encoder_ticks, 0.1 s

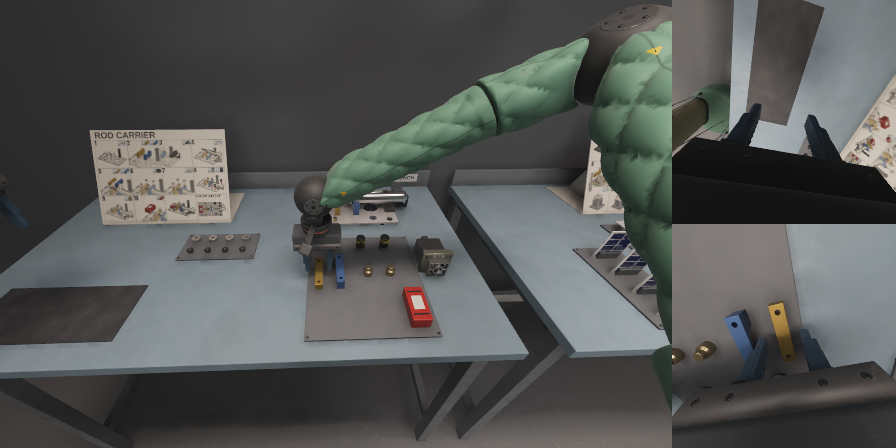R joints 113 19 -122 117 -80 59 -93, 610 47 39, 0 0 -100, -4 100 0, 44. L joints 77 96 -64 117 97 -100 -65, 527 638 215, 0 0 -100, 100 6 0, 62. Torso joints 622. Base. Head 0 38. Camera 146 6 538, 79 0 -62, 0 -100 0
3329,2268,661,3380,1132,2724,990,44,2919,3142,1316,3383,3149,913,1313,62,622,0,0,2048,2046,2477

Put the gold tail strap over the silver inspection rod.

3317,2264,654,3378,1115,2716,998,44,2919,3143,1316,3384,3150,913,1313,62,622,0,0,2048,2046,2477
